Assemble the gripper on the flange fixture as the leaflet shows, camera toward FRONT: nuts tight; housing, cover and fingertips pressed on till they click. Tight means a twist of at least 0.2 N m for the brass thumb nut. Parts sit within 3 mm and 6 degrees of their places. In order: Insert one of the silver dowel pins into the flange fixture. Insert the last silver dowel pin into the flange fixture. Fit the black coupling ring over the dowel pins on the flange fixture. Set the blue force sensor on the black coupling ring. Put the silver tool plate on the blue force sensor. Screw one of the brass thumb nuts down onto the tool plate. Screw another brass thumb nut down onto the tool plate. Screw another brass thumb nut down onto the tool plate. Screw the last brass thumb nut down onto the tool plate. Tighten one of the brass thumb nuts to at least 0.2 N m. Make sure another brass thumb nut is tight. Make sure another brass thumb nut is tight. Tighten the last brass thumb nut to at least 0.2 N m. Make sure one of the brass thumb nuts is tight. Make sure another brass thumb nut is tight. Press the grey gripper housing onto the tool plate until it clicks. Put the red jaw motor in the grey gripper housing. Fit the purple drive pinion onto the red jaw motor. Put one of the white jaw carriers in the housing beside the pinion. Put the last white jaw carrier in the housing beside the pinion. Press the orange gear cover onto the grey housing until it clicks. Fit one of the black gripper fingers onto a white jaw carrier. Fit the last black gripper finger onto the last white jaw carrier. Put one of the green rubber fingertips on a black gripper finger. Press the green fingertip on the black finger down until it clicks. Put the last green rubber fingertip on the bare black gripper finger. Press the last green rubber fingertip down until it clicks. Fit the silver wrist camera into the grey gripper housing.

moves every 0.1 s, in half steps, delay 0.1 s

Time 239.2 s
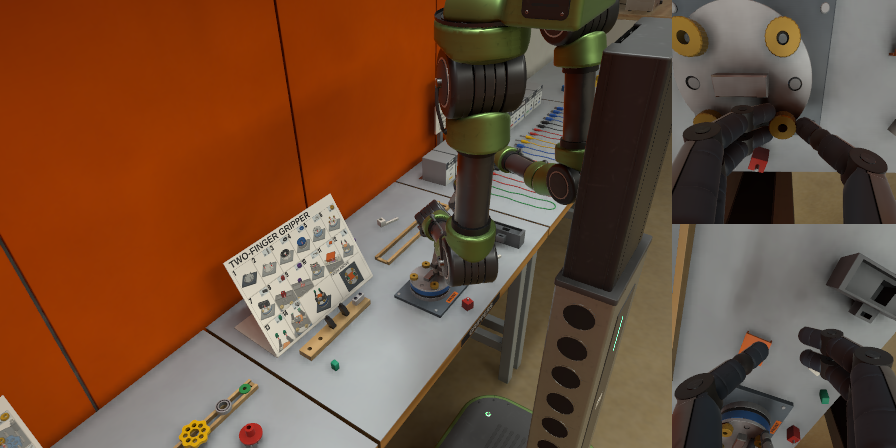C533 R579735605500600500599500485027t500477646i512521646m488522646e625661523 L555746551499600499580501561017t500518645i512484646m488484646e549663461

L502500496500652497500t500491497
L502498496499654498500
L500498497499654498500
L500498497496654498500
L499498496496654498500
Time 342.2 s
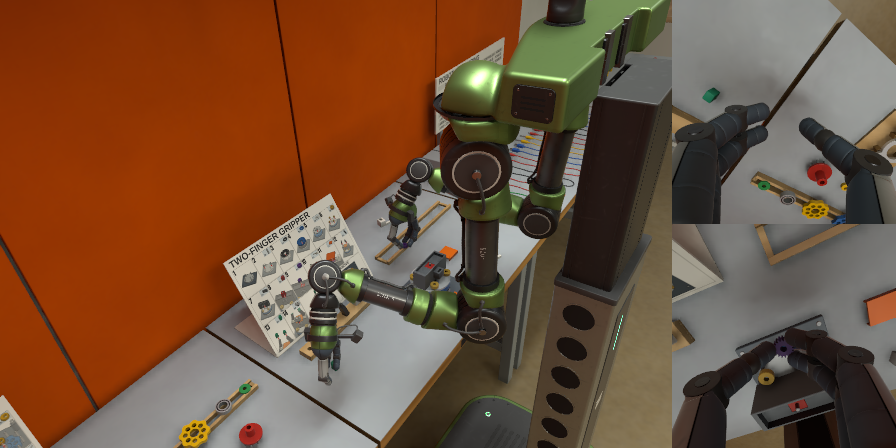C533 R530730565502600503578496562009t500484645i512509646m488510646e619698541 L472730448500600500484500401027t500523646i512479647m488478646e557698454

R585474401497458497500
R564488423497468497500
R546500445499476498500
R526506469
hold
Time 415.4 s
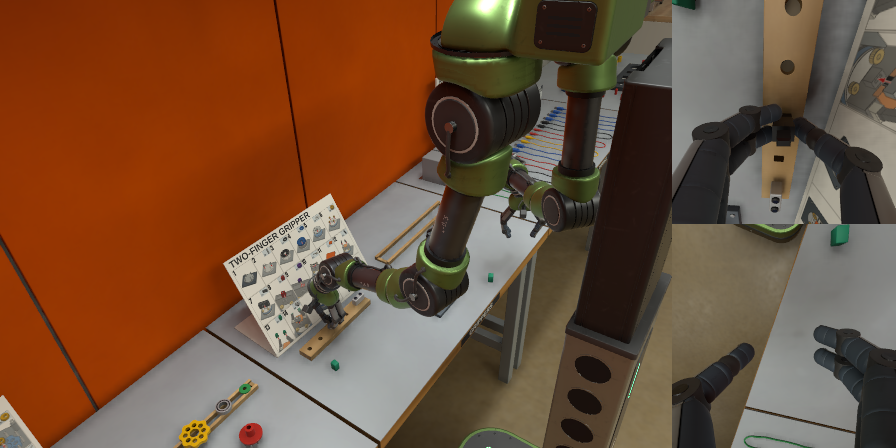C533 R615735576499600500403499523054t500464646i512535647m488535647e614662497 L467752512504600505422500563010t500515645i512489646m488486647e530661437

L538402519
L567390536
L595390550498500501500t500495498
L615400562i500502499m500507497
L627410568497500502500
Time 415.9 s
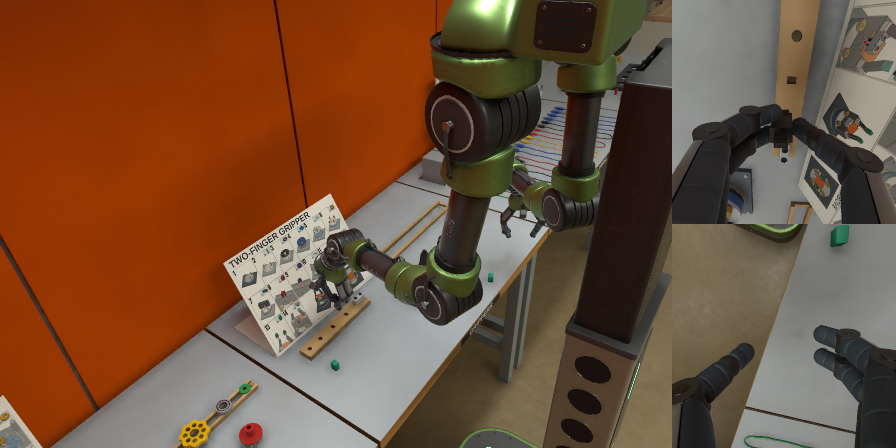C533 R615735576500600500403499523054t500464646i512535647m488535647e614662497 L478733518503600505422499563009t500514645i512490646m488486647e537662433

L635420571
L639428573
L642438576497500500500
L645446577497500500500
L647452580496500501500
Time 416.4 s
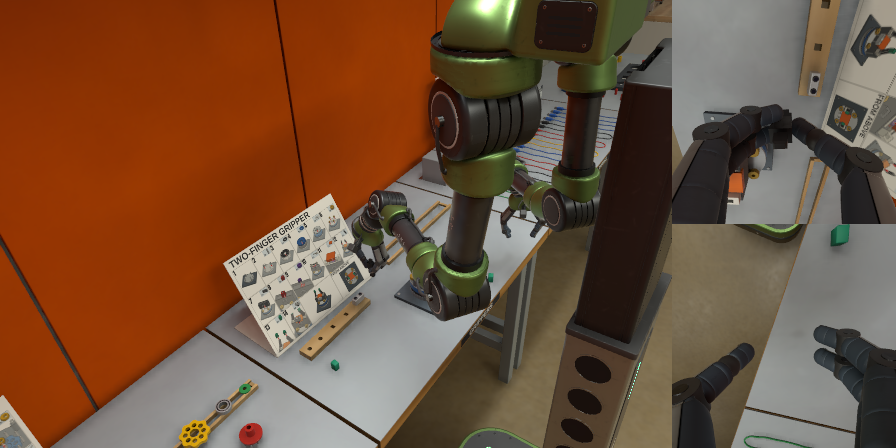C533 R615735576500600500403500523054t500464646i512535647m488535647e614662497 L505718533501600503422499563009t500514644i512491646m488486647e540662437

L650460580
L651472582498500501500
L649486579498498501500
L634508570
L613526559498500501500
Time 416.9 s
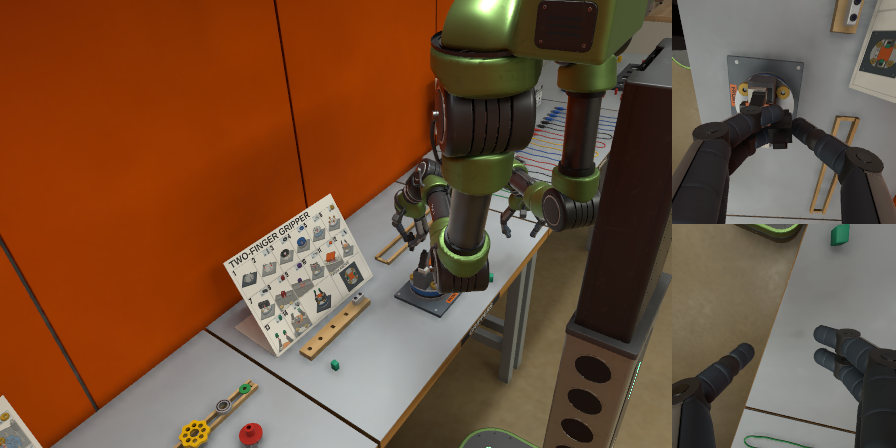C533 R615735576500600500403500523054t500464646i512535647m488535647e614662497 L534712549500600501422499562009t500514644i512491646m488486647e546658453

L578540540
L547542524
L522532508
hold
hold
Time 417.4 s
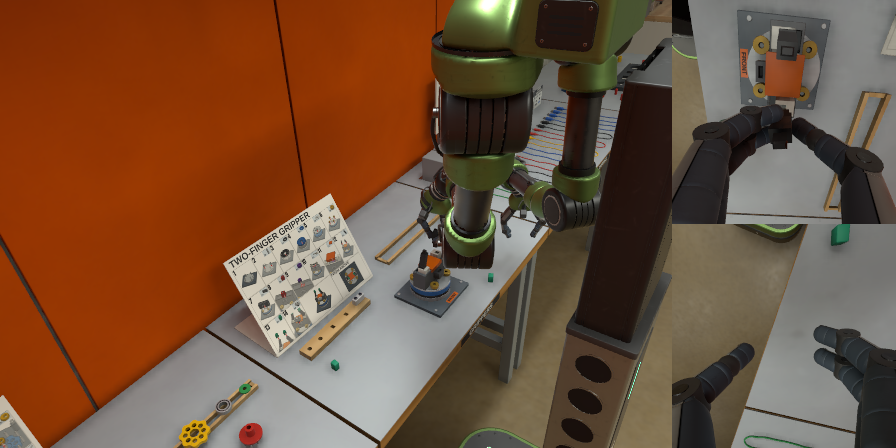C533 R615735576499600500403499523054t500464646i512535647m488535647e614662497 L547719556499600500422499563009t500514644i512491646m488486647e549655460

hold
hold
Li500500501m500508497
L499498498502508496500
L498500497502518493500
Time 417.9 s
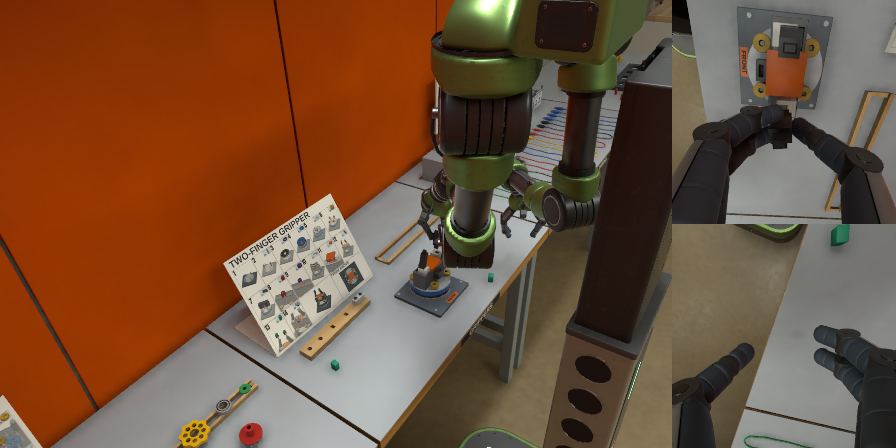C533 R615735576499600500403499523054t500464646i512535647m488535647e614662497 L547719556500600500422500563009t500514644i512490646m488486647e549655460

L498500497504526489500
L496502495504526489500
L498504497504520492500
L499508498
L500512497t500496499i500503498
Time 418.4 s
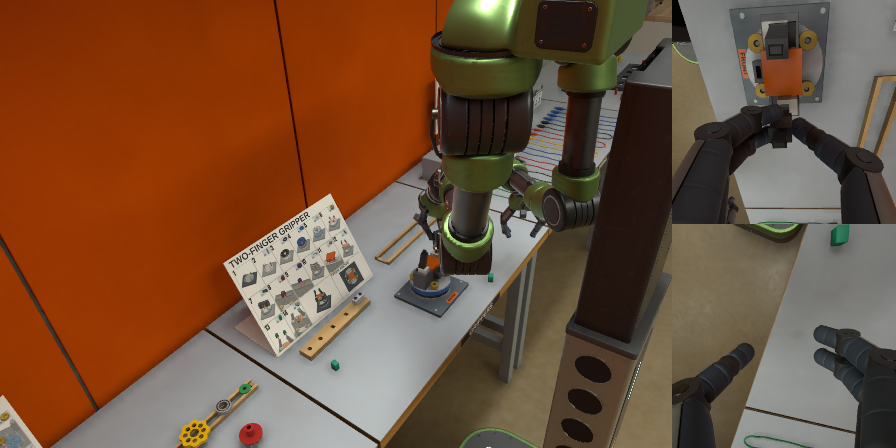C533 R615735576499600500403499523054t500464646i512535647m488535647e614662497 L547720556506600502433502574009t500514644i512490647m488486647e547656456

L500514497
L500514497
L500514497
L500514497i500499500
L500514497
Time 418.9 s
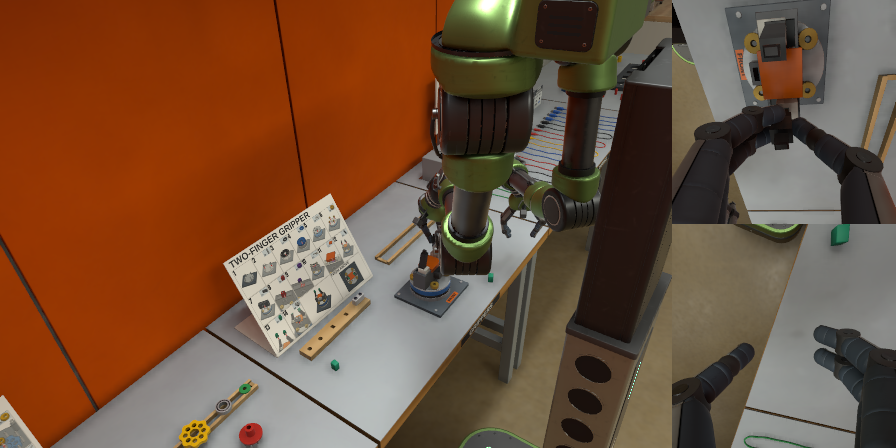C533 R615735576499600500403499523054t500464646i512535647m488535647e614662497 L547723556506600502433503574008t500514645i512492645m488486647e547656457

L500514497
L500514497
L500514497
L500512497
L500508497
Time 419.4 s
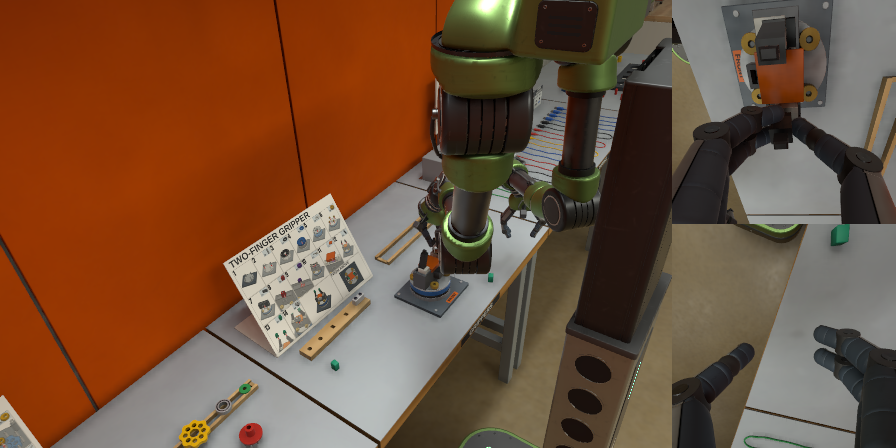C533 R615735576499600500403499523054t500464646i512535647m488535647e614662497 L547727556506600502433503574008t500514645i512491645m488486647e547656457

hold
hold
hold
hold
Lt500497499m500506498
Lt500499500m500502499
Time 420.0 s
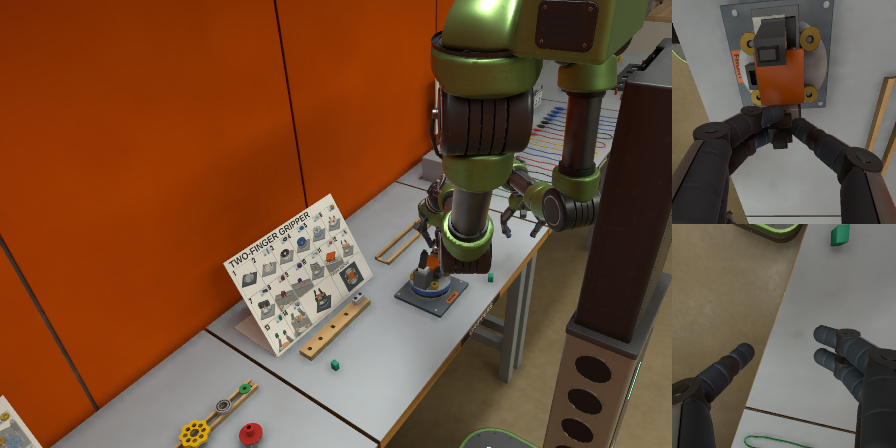C533 R615735576499600500403499523054t500464646i512535647m488535647e614662497 L547727556506600502433502574008t500514645i512491645m488486647e547656457

Lt500501500i500499500m500499500
Lt500502500i500498500m500498500
Lt500504500i500496500m500497500
Lt500505500i500495500m500496500
Li500492501m500496500
Li500493501
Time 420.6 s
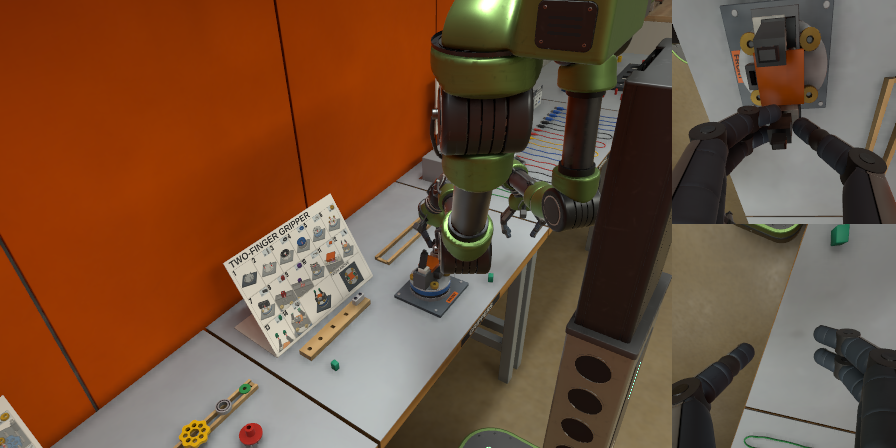C533 R615735576499600500403499523054t500464646i512535647m488535647e614662497 L547727556506600502433503574017t500519645i512487645m488482647e547656457

Li500494501
Lt500501501
L500496497
L500480497
L500460497
